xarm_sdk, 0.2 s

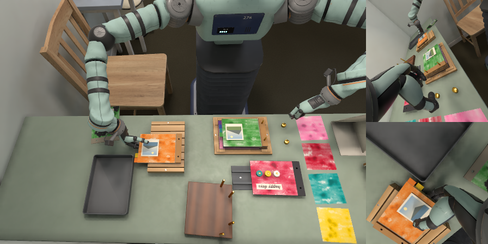R 569 -366 46, 15 90 -40, -6 -40 -92, 49, tips 13 8 104, 20 70 105, 5 70 105. L 490 211 123, 1 1 -100, -37 93 0, 21, tips 13 -16 90, 14 -62 92, 5 -36 62. Base. Camera 892 -164 883, -45 -6 -89, -2 100 -5
right.set_servo_cartesian([568.6, -366.4, 45.8, -113.8, -0.2, -9.1])
right.set_gripper_position(520)
right.move_thumb(13.0, 8.2, 104.5)
right.move_index(20.0, 69.9, 105.3)
right.move_middle(5.3, 70.2, 105.2)
left.set_servo_cartesian([489.8, 210.6, 123.3, 179.8, 0.4, -158.5])
left.set_gripper_position(217)
left.move_thumb(13.5, -16.2, 90.4)
left.move_index(13.7, -62.4, 91.9)
left.move_middle(5.1, -36.5, 62.4)
base.move(0.0, 0.0, 0.0)

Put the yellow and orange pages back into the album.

right.set_servo_cartesian([569.6, -359.5, 51.2, -108.8, -0.1, -9.1])
right.set_gripper_position(461)
right.move_thumb(13.0, 11.2, 104.5)
right.move_index(20.0, 68.1, 105.3)
right.move_middle(5.3, 68.6, 105.2)
left.set_servo_cartesian([489.9, 210.8, 123.1, 179.8, 0.4, -158.5])
left.set_gripper_position(221)
left.move_thumb(13.3, -16.2, 90.3)
left.move_index(13.7, -62.5, 91.9)
left.move_middle(5.1, -36.5, 61.9)
